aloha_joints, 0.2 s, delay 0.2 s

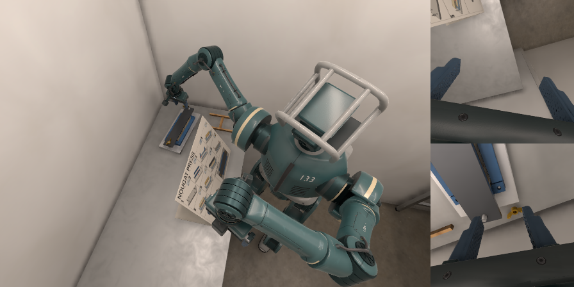R joints 21 126 -93 87 -48 45 -74, 5 -712 107, -23 -7 -97, 31 -95 0, 55. L joints 122 2 -77 64 -65 115 -109, 415 -28 455, 0 0 -100, 0 100 0, 110. Torso joints 447. Base. Camera 549 47 1073, -41 -37 -83, -67 74 0
[2.124, 0.036, -1.341, 1.118, -1.139, 2.005, -1.898, 1.00, 0.373, 2.206, -1.626, 1.511, -0.834, 0.786, -1.299, 0.50, 0.447, 0.000, 0.000, 0.000]

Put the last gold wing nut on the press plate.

[2.124, 0.036, -1.341, 1.117, -1.140, 2.005, -1.898, 1.00, 0.488, 2.148, -1.793, 1.430, -0.896, 0.681, -1.563, 0.50, 0.447, 0.000, 0.000, 0.000]
